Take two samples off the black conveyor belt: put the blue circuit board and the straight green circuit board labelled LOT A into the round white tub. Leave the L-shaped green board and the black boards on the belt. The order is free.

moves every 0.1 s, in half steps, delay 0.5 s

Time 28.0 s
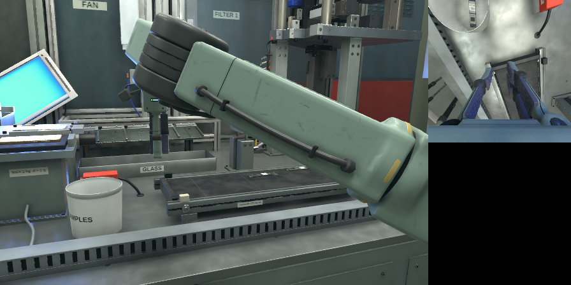C511 R473542446500600505493495600028e492495356

R594508562506492500500
R596508564506492497500
R593510563506492497500
R594508562506492497500
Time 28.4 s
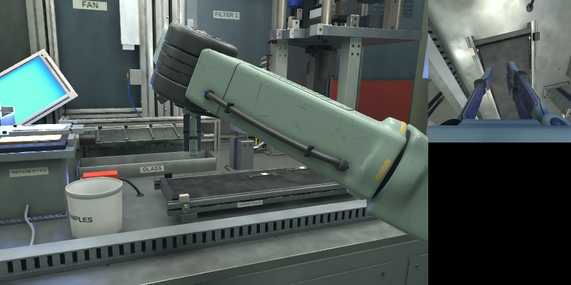C511 R493544459500600509486491599028e496497365

R593508561504492499500
R594508562504492499500
R592508562506492500500
R596508564507492499500
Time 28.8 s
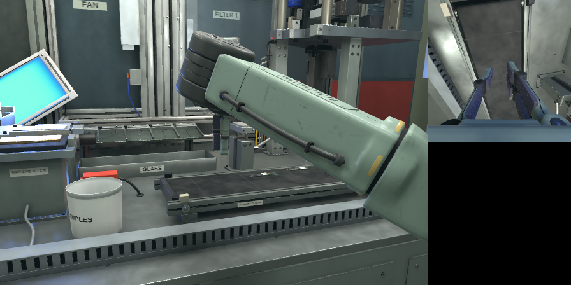C511 R512545472500599512480488597028e505498377

R596508564507490499500
R594510562507490499500
R596510564507492499500
R594514562506492497500
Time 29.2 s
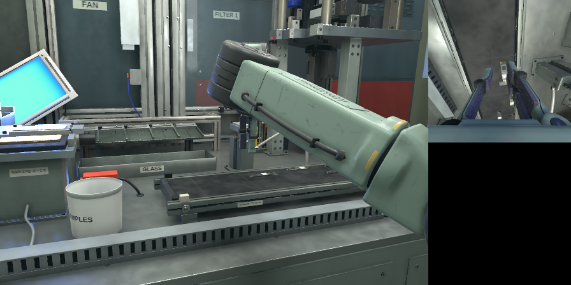C511 R531547485500599515475486596028e517500389

R582526555504494499500
R565538546503496500500
R543544531
R525540518
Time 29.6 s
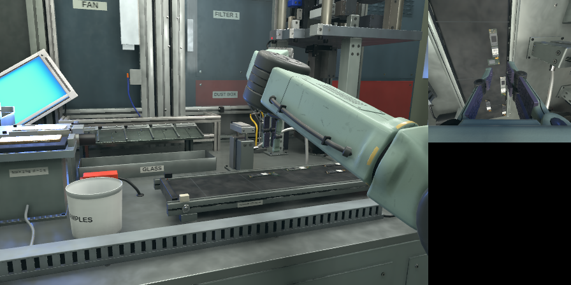C511 R551549497500598519468482593028e535503400

R505524509
R501508504
hold
hold
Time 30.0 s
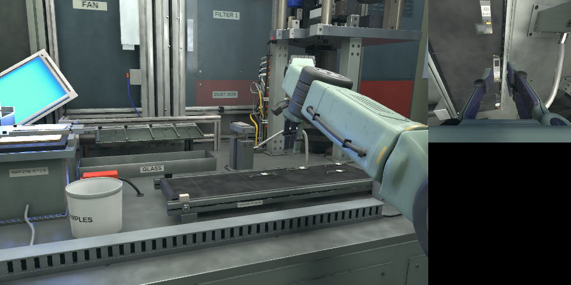C511 R566555508501598521465481591028e556511407

hold
hold
R500500517507500507500
R500504535517498515500
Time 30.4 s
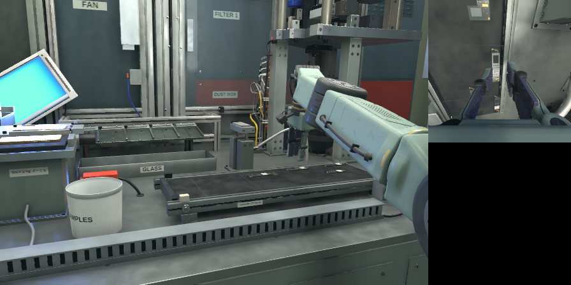C511 R569559509500598521465480591028e558512407

R503512544518498519500
R500518541516498517500
R503522527511498512500
R500522511
R498522504
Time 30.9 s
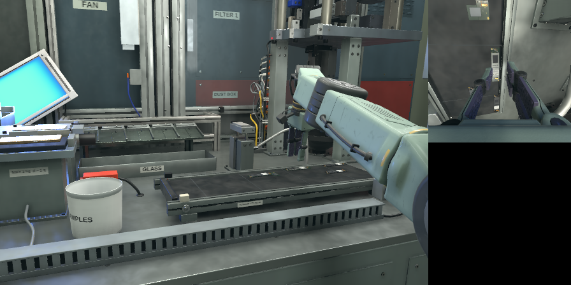C511 R568559512497597524465476591028e560513408

R499518501
R503512500
hold
hold
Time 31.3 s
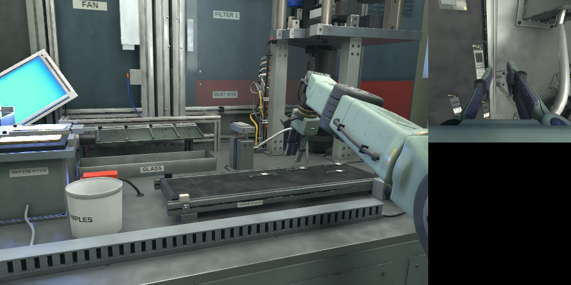C511 R569563518487593533467464587028e565516408

R502502496496502498500
R505504490493506498500
R510504485492516497500
R510504482489524497500
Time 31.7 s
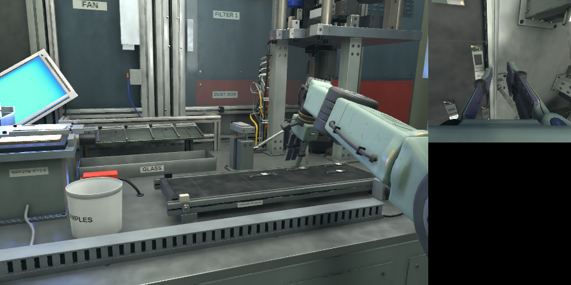C511 R569566518487593534467464587028e563517409

R512506478486530497500
R516506474483536497500
R515504469484540498500
R514504468484540498500
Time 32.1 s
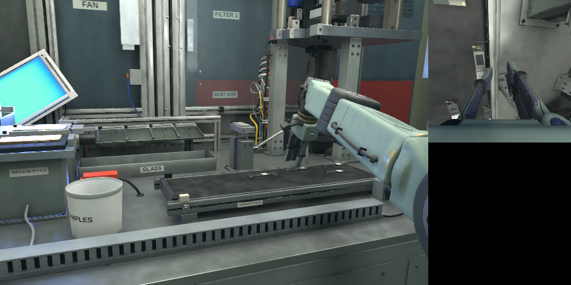C511 R569566517489594531469467589027e563517409

R509504466486538500500
R509504469487538501500
R504500469493536501500
R504500466496536501500
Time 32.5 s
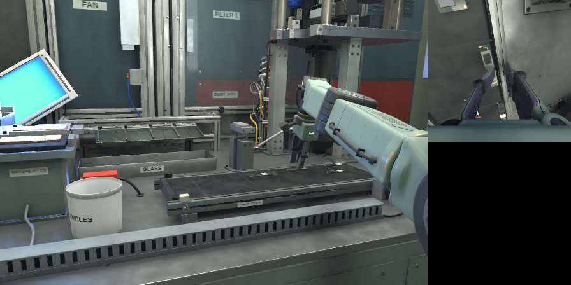C511 R572567512497597523489476597027e564517409

R498500463497536500500
R501500466499534499500
R501492480500522497500
R499486493497508500500
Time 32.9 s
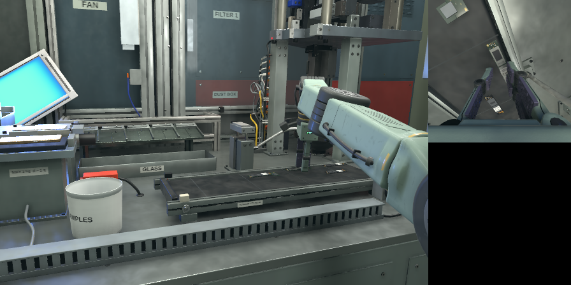C511 R574568506502599515517485597028e557516408

R495482494487502507500
R489482488477500511500
R484480474479500509500
R477484461
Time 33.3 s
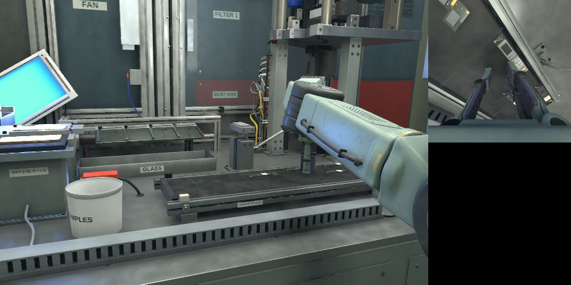C511 R574568499505599513540486591028e544513405

R474492464
R485504478
R500510494
hold
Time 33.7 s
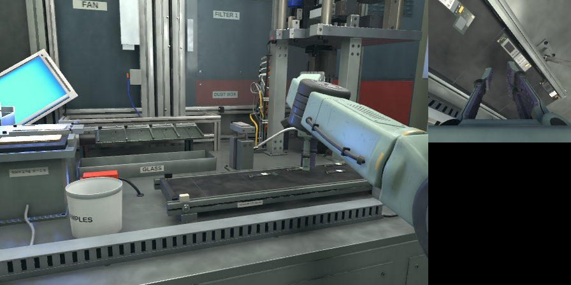C511 R573564497502600503542497591028e556513407

hold
hold
hold
R500498511505508509500
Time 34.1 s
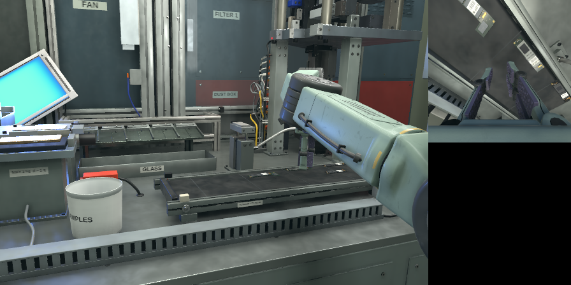C511 R570563492500600501542499591028e545511405

R498494527512520519500
R497490544520530527500
R493492556525534532500
R492496568526538533500
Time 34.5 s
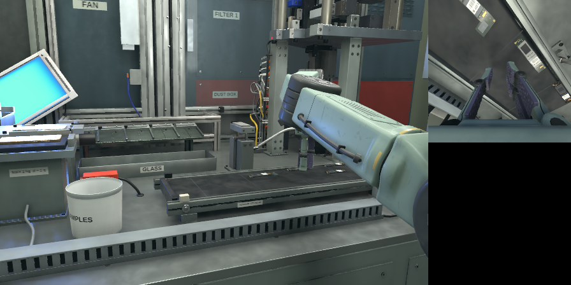C511 R570563492500600500542500591028e545511405

R492498571526536533500
R493502565522530529500
R493506554516522520500
R495516535510512513500
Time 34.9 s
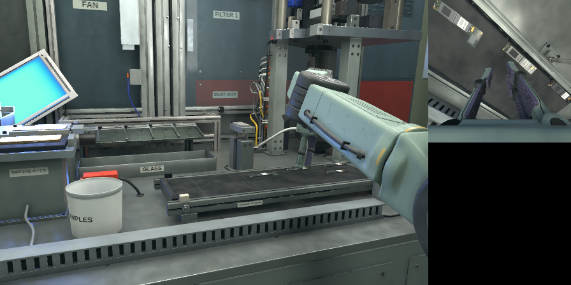C511 R569562500485598514558498582028e550509406

R498522513
R500522503
R499518501501500499500
R500512500
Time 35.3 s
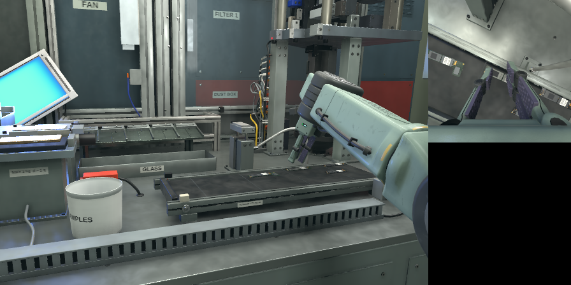C511 R567562512471590532574500567028e557511407

hold
R500508500
hold
hold
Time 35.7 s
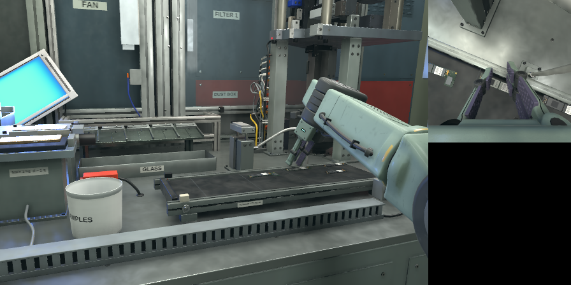C511 R567566514470589534575500566028e557513408

R499506496
R500506489
R500506483
R502502479
R504502472497500500500
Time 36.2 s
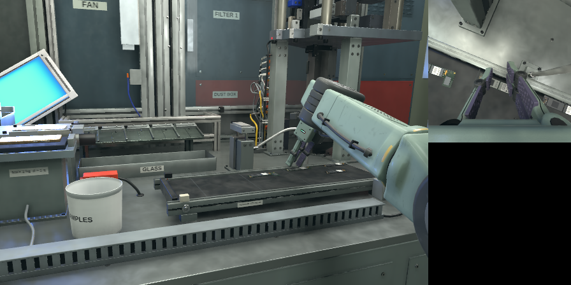C511 R567566514470589535575499566028e556513407

R504502469496500498500
R502504468496502496500
R502504468496502496500
R502504468494500497500
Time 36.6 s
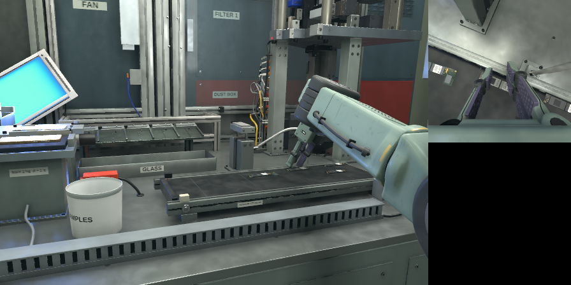C511 R567566512470589535575500566028e552511406

R504504466494500497500
R502504468494500497500
R502502468
R502502470496500498500
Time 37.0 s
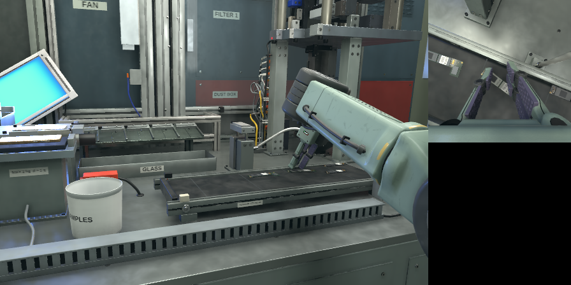C511 R568566506472590533576499566028e544508404

R502502473
R500494483496494496500
R499486493493488493500
R499478499489472483500
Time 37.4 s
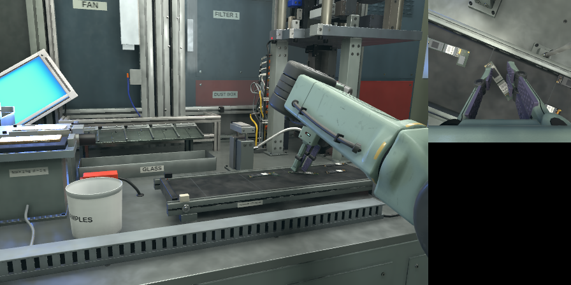C511 R568567499474592531575499566028e539505401

R500476497485456476500
R504480496480446470500
R507488493478446468500
R507498493481450471500
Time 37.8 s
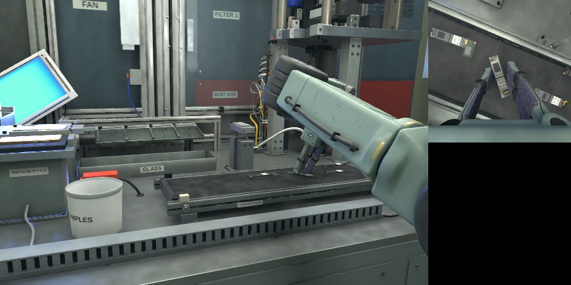C511 R569566494475593528574499568028e537504400

R506504495485460476500
R506508497492476486500
R501510499
R500508500
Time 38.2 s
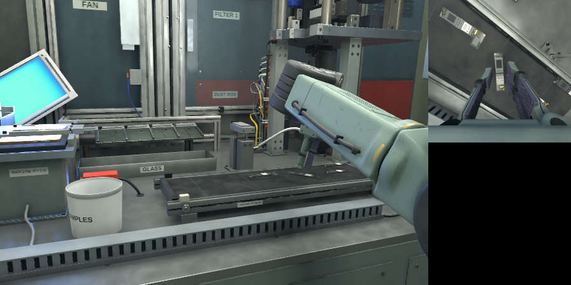C511 R569562494487599511549497587028e544507404

R499504501500500500500
hold
hold
R497506503500522500500
